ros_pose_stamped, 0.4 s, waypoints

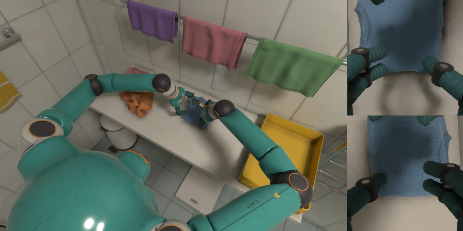R 562 -31 948, 37 46 -81, 90 4 43, 40, tips 0 -29 146, 12 28 146, -12 28 147. L 556 52 947, 44 -26 -86, -89 -5 -44, 40, tips 0 29 146, 12 -28 147, -12 -28 146. Base. Camera 35 -258 1667, 48 37 -79, 58 -81 -2
right_pose: {position: {x: 0.5619, y: -0.0309, z: 0.9483}, orientation: {x: -0.618, y: -0.722, z: -0.310, w: 0.011}}
right_gripper: {position: 0.0404}
right_thumb: {thumb_x: 0.0000, thumb_y: -0.0294, thumb_z: 0.1456}
right_index: {index_x: 0.0115, index_y: 0.0282, index_z: 0.1465}
right_middle: {middle_x: -0.0115, middle_y: 0.0281, middle_z: 0.1467}
left_pose: {position: {x: 0.5556, y: 0.0517, z: 0.9465}, orientation: {x: -0.678, y: 0.685, z: -0.258, w: 0.066}}
left_gripper: {position: 0.0397}
left_thumb: {thumb_x: 0.0000, thumb_y: 0.0288, thumb_z: 0.1457}
left_index: {index_x: 0.0115, index_y: -0.0278, index_z: 0.1468}
left_middle: {middle_x: -0.0115, middle_y: -0.0282, middle_z: 0.1464}
base: {forward: 0.0000, left: 0.0000, turn_left: 0.000}

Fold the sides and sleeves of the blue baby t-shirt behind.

right_pose: {position: {x: 0.5615, y: -0.0313, z: 0.9509}, orientation: {x: -0.618, y: -0.722, z: -0.310, w: 0.011}}
right_gripper: {position: 0.0406}
right_thumb: {thumb_x: 0.0000, thumb_y: -0.0297, thumb_z: 0.1455}
right_index: {index_x: 0.0115, index_y: 0.0278, index_z: 0.1464}
right_middle: {middle_x: -0.0115, middle_y: 0.0280, middle_z: 0.1465}
left_pose: {position: {x: 0.5562, y: 0.0515, z: 0.9485}, orientation: {x: -0.678, y: 0.685, z: -0.258, w: 0.066}}
left_gripper: {position: 0.0398}
left_thumb: {thumb_x: 0.0000, thumb_y: 0.0287, thumb_z: 0.1456}
left_index: {index_x: 0.0115, index_y: -0.0285, index_z: 0.1468}
left_middle: {middle_x: -0.0115, middle_y: -0.0279, middle_z: 0.1463}
base: {forward: 0.0000, left: 0.0002, turn_left: 0.000}
